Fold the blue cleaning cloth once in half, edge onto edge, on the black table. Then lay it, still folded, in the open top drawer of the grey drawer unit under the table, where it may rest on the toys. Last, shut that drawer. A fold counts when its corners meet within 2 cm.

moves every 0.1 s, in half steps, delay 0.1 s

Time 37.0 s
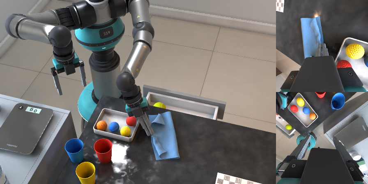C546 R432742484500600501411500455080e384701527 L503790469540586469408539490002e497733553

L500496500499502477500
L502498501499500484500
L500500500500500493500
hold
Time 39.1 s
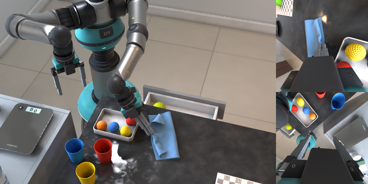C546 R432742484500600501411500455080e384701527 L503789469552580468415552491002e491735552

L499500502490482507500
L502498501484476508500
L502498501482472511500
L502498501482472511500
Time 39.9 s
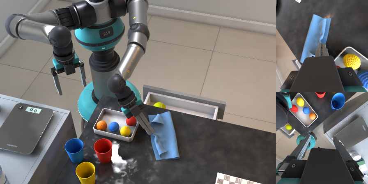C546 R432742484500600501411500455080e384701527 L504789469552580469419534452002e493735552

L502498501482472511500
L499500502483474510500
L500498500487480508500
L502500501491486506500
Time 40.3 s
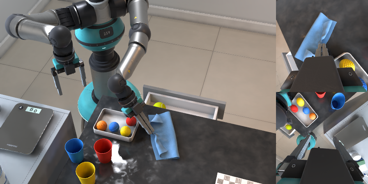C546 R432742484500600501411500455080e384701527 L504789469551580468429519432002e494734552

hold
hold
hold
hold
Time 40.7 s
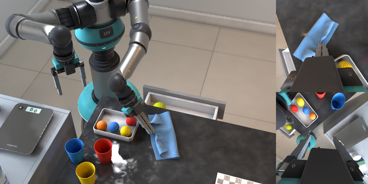C546 R432742484500600501411500455080e384701527 L504789470551580468433514427002e495734552

L500500500500500500518
hold
L500498500
hold
hold
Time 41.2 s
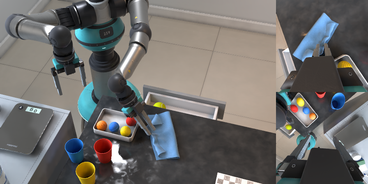C546 R432742484500600501411500455080e384701527 L504789470551580468433514427020e494734552

hold
hold
L500498500
L496490502
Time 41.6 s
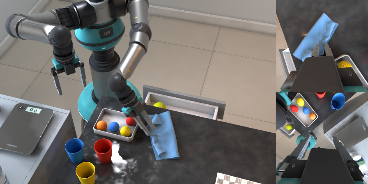C546 R432742484500600501411500455080e384701527 L504788470551580468433514427020e495734552

L488478506e499476502
L487472508500502500500e505470504
L491472506502506501500
L502482501504514505495
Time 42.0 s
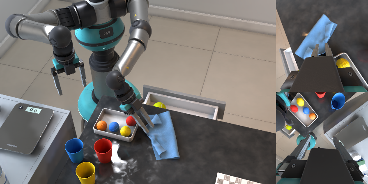C546 R432742484500600501411500455080e384702527 L502784470551580468433514428020e495730553

L510494497506524509500
L518504493507528510496
L519508491507532510500
L520508490506534512497
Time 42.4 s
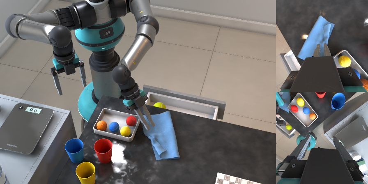C546 R432742484500600501411500455080e384702527 L504783470542584464422513439012e503727554

L521508491506534512500
L521508491509532511500
L521508491509532511500
L520508493507532510500
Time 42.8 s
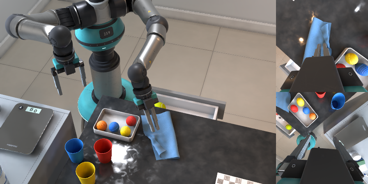C546 R432742484500600501411500455080e384702527 L508784468525589461408508461008e512729557

L520508493506532509500
L518506493506526509492
L514504495504520508500
L506504499502512504500
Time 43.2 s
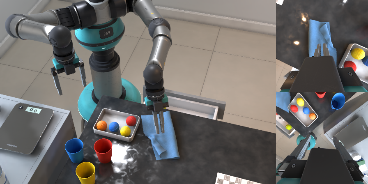C546 R432742484500600501411500455080e384702527 L513786466509592462402502483004e513732557

L501502498
hold
hold
hold
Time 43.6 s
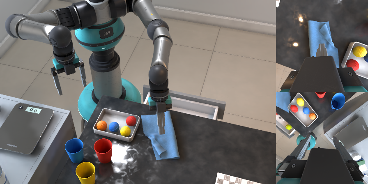C546 R432742484500600501411500455080e384702527 L513786466505593462401501488000e512733556

hold
hold
L503512492498500499500
L503524485494500498500
L499526482491502499500
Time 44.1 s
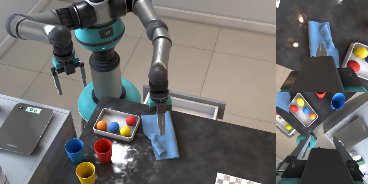C546 R432742484500600501411500455080e384702527 L514788465506592461401501488000e511734556

L494520481490502500500
L484512481490500500500
L474504481493500500500
L471500482493500500500
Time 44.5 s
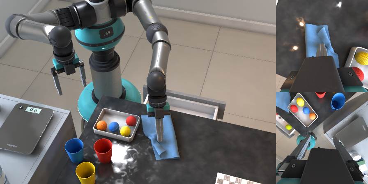C546 R432742484500600501411500455080e384702527 L511792461506589455401501489000e511737556

L471500482492500501500
L473500483492500501500
L471498482492502501500
L471498482492500501500
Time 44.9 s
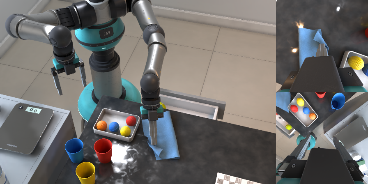C546 R432742484500600501411500455080e384702527 L505792457505587450401500489000e508738555

L476496482492500501500
L478484489493502500500
L488472496497500500500
L506468509503500500500
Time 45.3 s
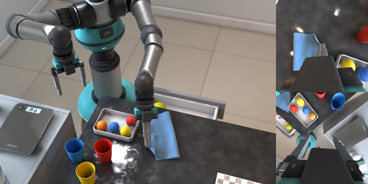C546 R432742484500600501411500455080e384702527 L500789454504584445401499490000e506738554

L517470520509500501500e515472506
L538484536514500501500
L551498545520500500500
L556506549523500499500
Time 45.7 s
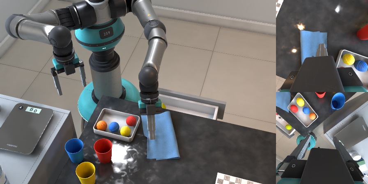C546 R432742484500600501411500455080e384702527 L505785460504588452401499489000e509733555

L555506547523498499500
L548506543520498500500
L537504534514500501500
L520502520510500500500
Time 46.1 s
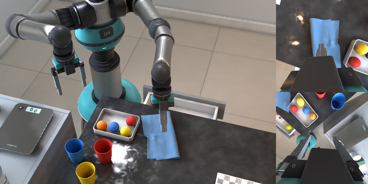C546 R432742484500600501411500455080e384702527 L516786469505594466401501488000e514732557

hold
R498500499
hold
L501504498
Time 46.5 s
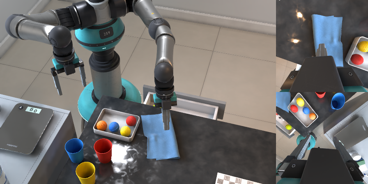C546 R432742484500600501411500455080e384702527 L518786471505595469401501489000e514732557

L502514497
L504524495497500500500
L506528495
L508528496
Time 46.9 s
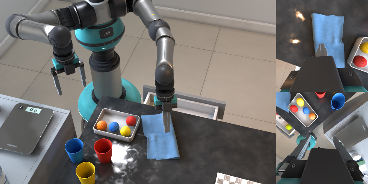C546 R432742484500600501411500455080e384702527 L519789470505595468401501488000e514734557

L510518497498500499500
L514506501
L518500503498498499500
L518500503
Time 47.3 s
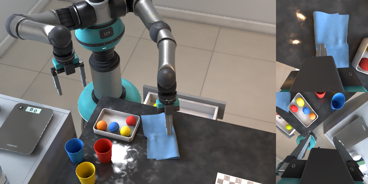C546 R432742484500600501411500455080e384702527 L521793470505594467401502488000e515736557

L519500501498500499500
L519500501
L516500502498500499500
L514500501
